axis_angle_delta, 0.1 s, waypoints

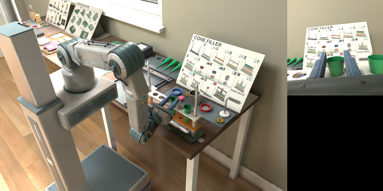R 273 -377 155, 97 -4 22, -4 -100 -1, 34. Base. Camera -469 -913 832, 59 57 -58, 66 -75 -7

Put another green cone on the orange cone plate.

rotation: -0.27 0.92 0.28 0.6; gripper: 4.8
